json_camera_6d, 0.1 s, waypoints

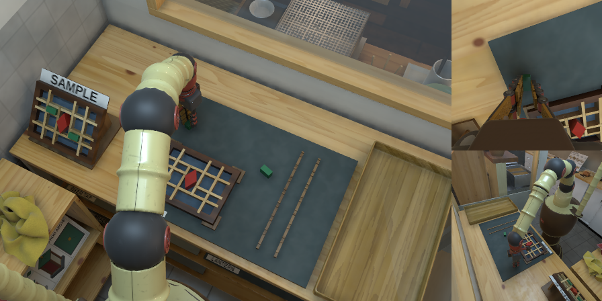R -117 -100 1512, 1 45 89, 75 59 -31, 18. Camera 1352, -2 -45 -89
{"arm": {"position": [-0.117, -0.100, 1.512], "rotation": [0.662, -0.672, 0.331, 0.749, 0.587, -0.308], "gripper": 0.018}}

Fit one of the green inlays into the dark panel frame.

{"arm": {"position": [-0.117, -0.103, 1.505], "rotation": [0.673, -0.663, 0.328, 0.740, 0.596, -0.313], "gripper": 0.000}}
